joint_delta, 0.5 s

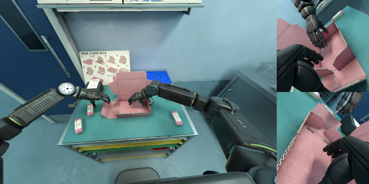R joints 62 34 -77 95 77 -52 -22, 514 -29 931, 7 0 -100, 25 97 1, 81, tips 13 -11 103, 17 89 104, 3 90 106, -10 90 102, -24 88 86. L joints 54 58 -61 95 111 -57 -59, 505 193 973, 5 -19 -98, -18 96 -20, 81, tips 13 8 104, 18 -86 105, 3 -86 105, -11 -87 102, -23 -86 87. Torso joints 781. Base. Head -5 46. Camera 135 -6 1452, 69 -6 -72, -9 -100 0

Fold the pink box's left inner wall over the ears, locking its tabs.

R477493492478490523480500t500500500i500500500m500500500r500499500l500500501 L500500498500499501500500t500499500i500500500m500500500l500500500 B500500500 E499500
